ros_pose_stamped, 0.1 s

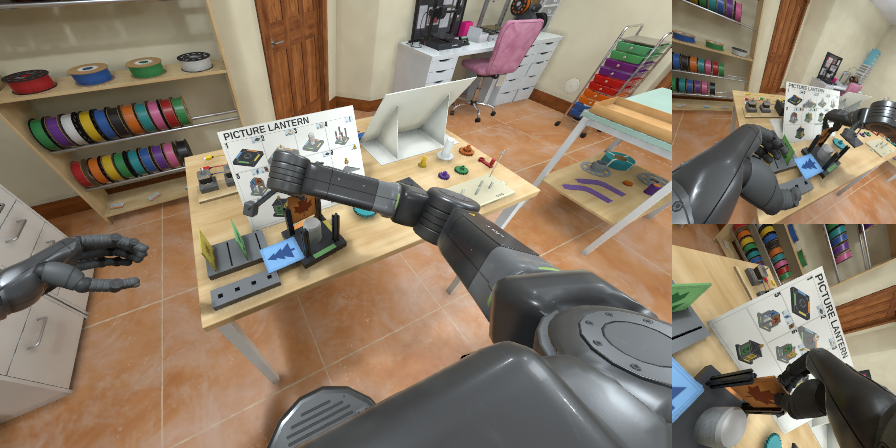R 568 -134 1017, 16 -40 -90, 98 20 8, 0, tips 15 41 124, 24 53 126, 6 54 125, -10 43 56, -22 42 51. L 402 197 1110, -7 -82 -57, -100 9 0, 50, tips 15 -14 124, 21 -79 126, 4 -79 125, -12 -80 122, -28 -82 109. Base. Head -23 48. Camera 65 -28 1467, 61 -26 -75, -38 -92 0
right_pose: {position: {x: 0.5684, y: -0.1343, z: 1.0170}, orientation: {x: 0.623, y: 0.750, z: -0.106, w: 0.194}}
right_gripper: {position: 0.0000}
right_thumb: {thumb_x: 0.0147, thumb_y: 0.0408, thumb_z: 0.1245}
right_index: {index_x: 0.0236, index_y: 0.0531, index_z: 0.1256}
right_middle: {middle_x: 0.0063, middle_y: 0.0543, middle_z: 0.1246}
right_ring: {ring_x: -0.0101, ring_y: 0.0434, ring_z: 0.0556}
right_little: {little_x: -0.0220, little_y: 0.0420, little_z: 0.0506}
left_pose: {position: {x: 0.4024, y: 0.1968, z: 1.1103}, orientation: {x: 0.597, y: -0.654, z: 0.313, w: 0.343}}
left_gripper: {position: 0.0499}
left_thumb: {thumb_x: 0.0150, thumb_y: -0.0145, thumb_z: 0.1243}
left_index: {index_x: 0.0210, index_y: -0.0793, index_z: 0.1256}
left_middle: {middle_x: 0.0041, middle_y: -0.0795, middle_z: 0.1254}
left_ring: {ring_x: -0.0124, ring_y: -0.0801, ring_z: 0.1216}
left_little: {little_x: -0.0276, little_y: -0.0823, little_z: 0.1089}
base: {forward: 0.0000, left: 0.0000, turn_left: 0.000}
head: {pan: -0.393, tilt: 0.840}

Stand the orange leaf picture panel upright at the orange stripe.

right_pose: {position: {x: 0.5687, y: -0.1339, z: 0.9935}, orientation: {x: 0.623, y: 0.751, z: -0.105, w: 0.194}}
right_thumb: {thumb_x: 0.0182, thumb_y: 0.0579, thumb_z: 0.1177}
right_index: {index_x: 0.0212, index_y: 0.0429, index_z: 0.1214}
right_middle: {middle_x: 0.0054, middle_y: 0.0472, middle_z: 0.1216}
right_ring: {ring_x: -0.0104, ring_y: 0.0428, ring_z: 0.0556}
right_little: {little_x: -0.0215, little_y: 0.0416, little_z: 0.0511}
left_pose: {position: {x: 0.4026, y: 0.1969, z: 1.1104}, orientation: {x: 0.597, y: -0.654, z: 0.313, w: 0.342}}
left_thumb: {thumb_x: 0.0152, thumb_y: -0.0144, thumb_z: 0.1243}
left_index: {index_x: 0.0210, index_y: -0.0789, index_z: 0.1256}
left_middle: {middle_x: 0.0041, middle_y: -0.0799, middle_z: 0.1254}
left_little: {little_x: -0.0276, little_y: -0.0829, little_z: 0.1090}
